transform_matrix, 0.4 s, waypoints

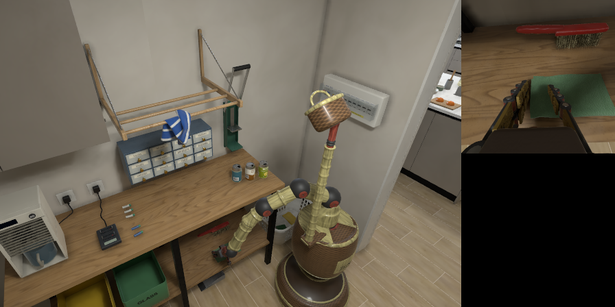R 441 559 360, 64 3 -77, 0 -100 -3, 44. Camera -699 1149 2130, 70 -43 -57, -53 -85 0
matrix: 0.766 0.002 0.642 0.441 -0.021 -0.999 0.028 0.559 0.642 -0.035 -0.766 0.360; gripper: 0.044

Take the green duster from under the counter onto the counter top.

matrix: 0.767 -0.008 0.641 0.443 -0.027 -0.999 0.020 0.567 0.641 -0.033 -0.767 0.329
